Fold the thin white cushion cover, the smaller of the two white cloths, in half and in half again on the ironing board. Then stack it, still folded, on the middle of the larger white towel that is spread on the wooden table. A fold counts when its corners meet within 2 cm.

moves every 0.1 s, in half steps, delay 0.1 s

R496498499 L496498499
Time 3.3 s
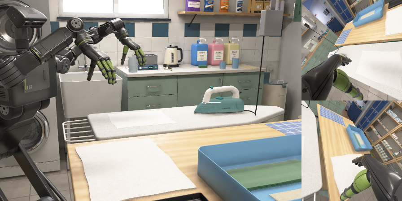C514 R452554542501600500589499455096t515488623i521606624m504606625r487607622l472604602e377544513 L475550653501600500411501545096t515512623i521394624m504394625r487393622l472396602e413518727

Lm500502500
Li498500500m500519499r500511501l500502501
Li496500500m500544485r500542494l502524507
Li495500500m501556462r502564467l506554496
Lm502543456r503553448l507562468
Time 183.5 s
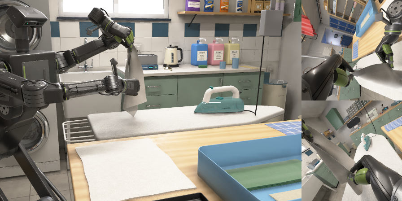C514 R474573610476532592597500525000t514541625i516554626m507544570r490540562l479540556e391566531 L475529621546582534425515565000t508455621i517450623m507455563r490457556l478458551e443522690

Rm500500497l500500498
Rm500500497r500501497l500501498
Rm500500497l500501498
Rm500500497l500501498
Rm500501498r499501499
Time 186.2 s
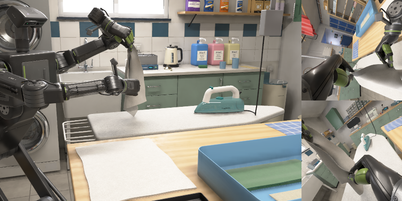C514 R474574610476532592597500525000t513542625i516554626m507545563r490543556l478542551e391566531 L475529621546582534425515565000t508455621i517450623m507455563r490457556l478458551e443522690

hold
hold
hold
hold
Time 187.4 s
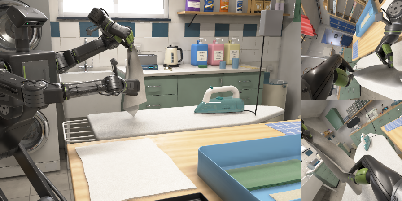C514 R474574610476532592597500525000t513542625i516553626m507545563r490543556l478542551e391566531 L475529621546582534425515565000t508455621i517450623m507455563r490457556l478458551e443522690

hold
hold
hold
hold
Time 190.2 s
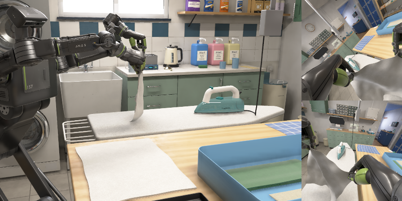C514 R487551586513585551599483503000t512542625i516553626m507545563r490543556l478542551e387527532 L489537629528596497405528510000t509456622i517450623m507455563r490457556l478458551e443534700

R512460500481508492500 L509512506485486503500
R512464502481508492500 L507510505485488501500e495506513
R507472503481508492500 L505508505485488501500e496504511
R503480505485506495500 L503506505485488501500
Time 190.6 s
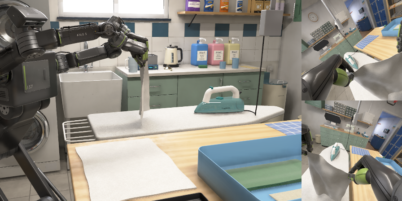C514 R491543586521591537598478500000t512542625i516553626m507545563r490543556l478542551e387520538 L492540630526596488404526497000t509456622i517451623m507455563r490457556l478458551e443536702

R499488504491504496500
hold
L496496497500500500500
hold
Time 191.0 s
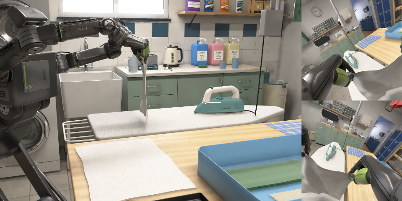C514 R492541586524593529597475498000t512543625i516553626m507545563r490543556l478542551e387516542 L493541631527595483404525490000t509456622i517451623m507455563r490457556l478458551e443537703

hold
hold
hold
R496498501
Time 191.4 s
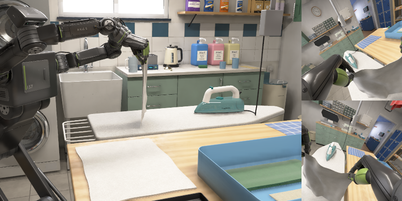C514 R492541586524593529597475498000t512543625i516553626m507545563r490543556l478542551e387516542 L493541631526595483404525490000t509456622i517451623m507455563r490457556l478458551e443537703

hold
hold
hold
hold
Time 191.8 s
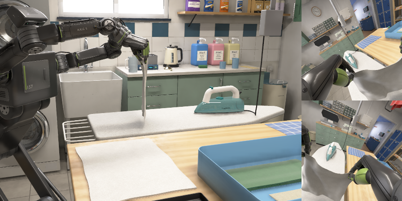C514 R492541586524593529597475498000t512543625i516553626m507545563r490543556l478542551e387516542 L493541631526595483404525490000t509456622i517451623m507455563r490457556l478458551e443537703

hold
hold
hold
hold
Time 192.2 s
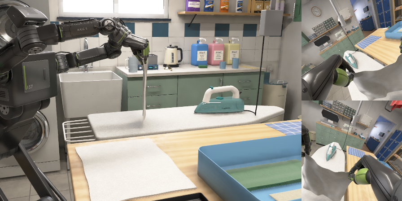C514 R492541586524593529597475498000t512543625i516553626m507545563r490543556l478542551e387516542 L493541631526595483404525490000t509456622i517451623m507455563r490457556l478458551e443537703

hold
hold
hold
hold
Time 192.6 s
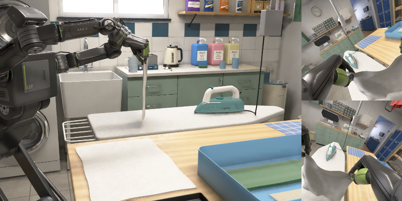C514 R492541586524593529597475498000t512543625i516553626m507545563r490543556l478542551e387516542 L493541631526595483404525490000t509456622i517451623m507455563r490457556l478458551e443537703

hold
hold
hold
hold
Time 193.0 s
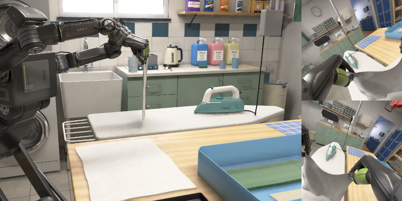C514 R492541586524593529597475498000t512543625i516553626m507545563r490543556l478542551e387516542 L493541631526595483404525490000t509456622i517451623m507455563r490457556l478458551e443537703

hold
hold
hold
hold
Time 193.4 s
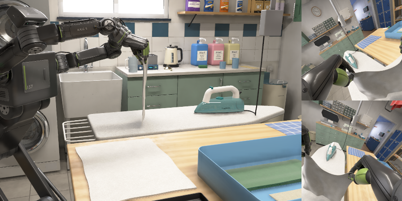C514 R492541586524593529597475498000t512543625i516553626m507545563r490543556l478542551e387516542 L493541631526595483404525490000t509456622i517451623m507455563r490457556l478458551e443537703

hold
hold
hold
hold
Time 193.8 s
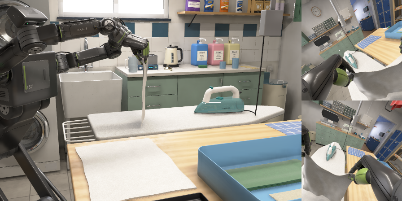C514 R492541586524593529597475498000t512543624i516553626m507545563r490543556l478542551e387516542 L493541631526595483404525490000t509456622i517451623m507455563r490457556l478458551e443537703

hold
hold
hold
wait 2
R496510497500500502500 L496518501500500502500
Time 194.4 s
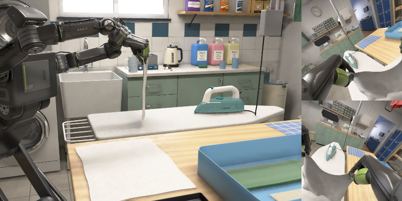C514 R492541586524593529597475498000t512543624i516553626m507545563r490543556l478542551e387516542 L493541631526595483404525490000t509456622i517451623m507455563r490457556l478458551e443537703

R495524495501500504500e502506498 L495538505499500504500
R489536496501500506500 L489550506499500506500
R478540496499500506500 L479552504499500506500
R464546497500500508500 L465554503498500508500
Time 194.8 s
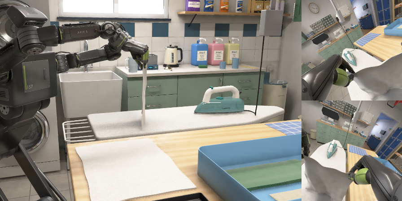C514 R491547586521593529598479498000t512543624i516553626m507545563r490543556l478542551e387517541 L492550632523596482403522490000t509456622i517451623m507455563r490457556l478458551e442541706

R454548497500500510500 L453554501500500512500
R447550498500500512500 L449554500499500514500
R449550498500500512500e484496479 L449550500499500514500
R451550499501500515500e487496483 L449548500499500514500
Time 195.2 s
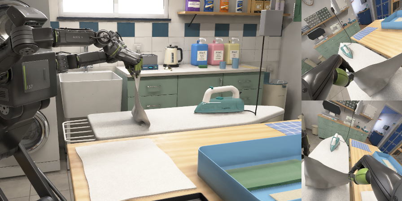C514 R481559586514595529599486498000t512543624i516553626m507545563r490543556l478542551e384517534 L482562632515597482401513490000t509456622i517451623m507455563r490457556l478458551e441545709

R449548500501500516500 L449548500499500514500i502513494
R447548500499498516500 L449548502499500516500
R449548498499498514500 L449548502499500516500
R447548500501500515500 L447546500497500514500
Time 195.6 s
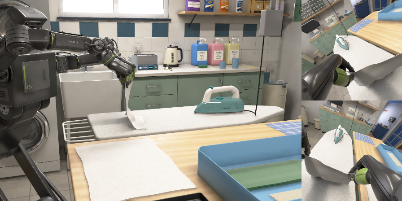C514 R470570586503595529600497498000t512543624i516553626m507545563r490543556l478542551e380516530 L471573632505598481401503490000t510456622i520451623m507455563r490457556l478458551e439548712

R445546500501500515500 L447546500497500514500
R445544500499500514500e490498490 L447544502499500514500e494506511
R449546500499500514500e493498493 L447544500499500514500
R457548502501500516500e501508494 L455546500499500516500
